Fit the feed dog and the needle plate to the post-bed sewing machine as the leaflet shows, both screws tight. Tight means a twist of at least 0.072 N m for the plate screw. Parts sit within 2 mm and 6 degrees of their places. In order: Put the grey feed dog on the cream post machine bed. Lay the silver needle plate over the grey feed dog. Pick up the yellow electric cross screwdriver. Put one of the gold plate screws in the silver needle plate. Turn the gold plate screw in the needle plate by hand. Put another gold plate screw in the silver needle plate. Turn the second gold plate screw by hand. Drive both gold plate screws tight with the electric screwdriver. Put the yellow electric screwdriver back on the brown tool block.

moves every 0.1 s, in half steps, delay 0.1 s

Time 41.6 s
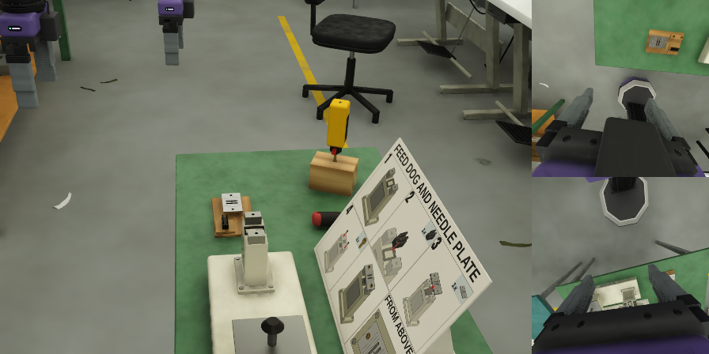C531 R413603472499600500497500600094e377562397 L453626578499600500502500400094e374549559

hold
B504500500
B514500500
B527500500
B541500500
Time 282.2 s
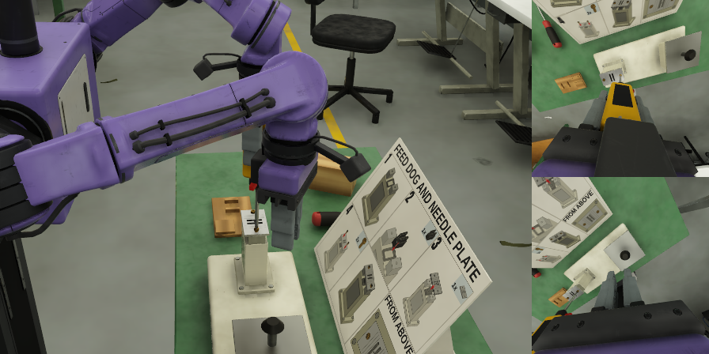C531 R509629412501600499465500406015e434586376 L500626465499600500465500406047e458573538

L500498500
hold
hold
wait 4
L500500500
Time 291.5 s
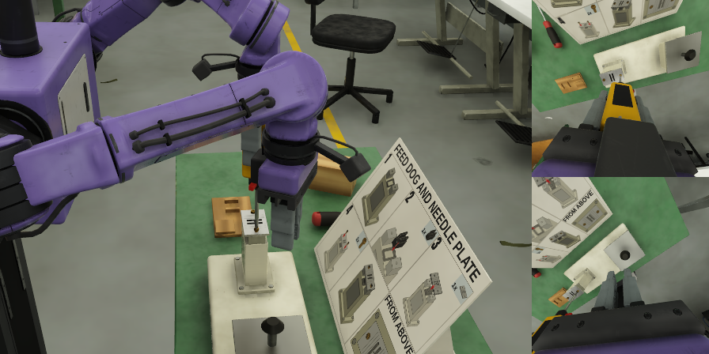C531 R509629412501600499465500406015e434586376 L500626465500600500465500406047e457572538

hold
hold
hold
hold
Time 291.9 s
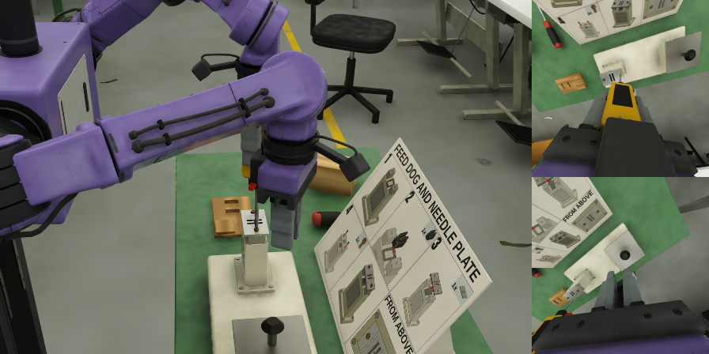C531 R509629412501600499465500406015e434586376 L500626465500600500466500406047e457572538

hold
L500506500
hold
hold
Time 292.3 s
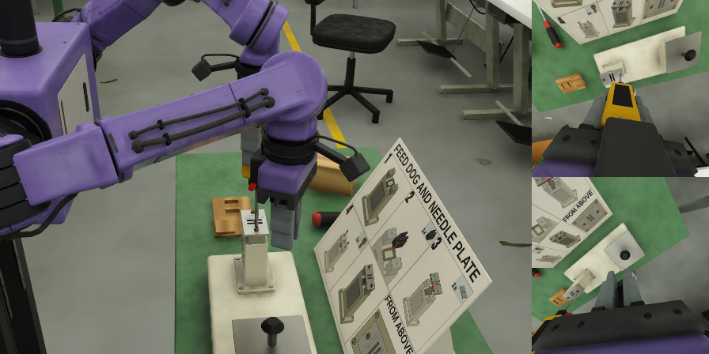C531 R509629412501600499465500406015e434586376 L500626465500600500466500406047e457572538

hold
hold
L500506500
hold
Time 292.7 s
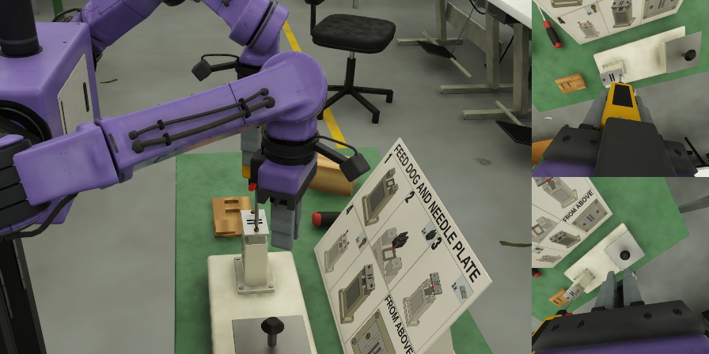C531 R509629412501600499465500406015e434586376 L500627465500600500466500406047e457572538

hold
hold
hold
L500506500
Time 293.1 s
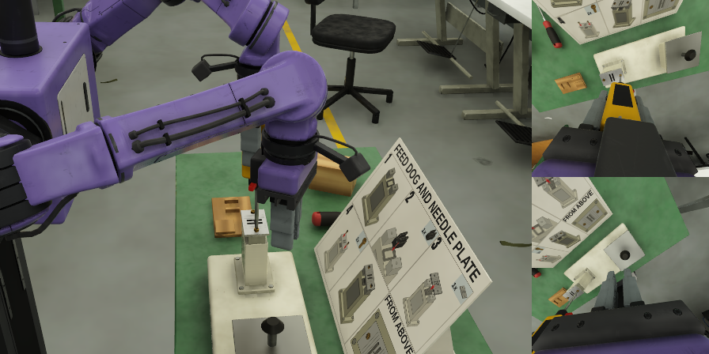C531 R509629412501600499465500406015e434586376 L500627465500600500466500406047e457572538

hold
L500508500
hold
L502498500
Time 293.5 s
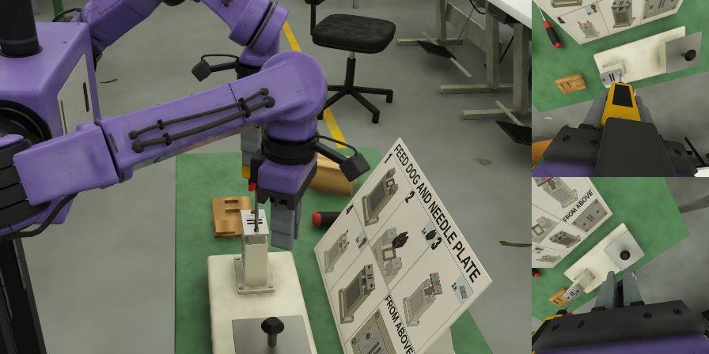C531 R509629412501600499465500406015e434586376 L499627465500600500466500406047e457572538

hold
hold
hold
hold
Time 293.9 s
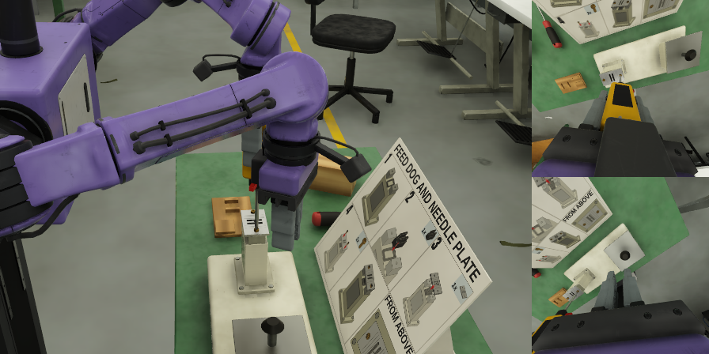C531 R509629412501600499465500406015e434586376 L500627465500600500465500406047e457572537

L500500500
L500502500
L500506500
L500508500
hold
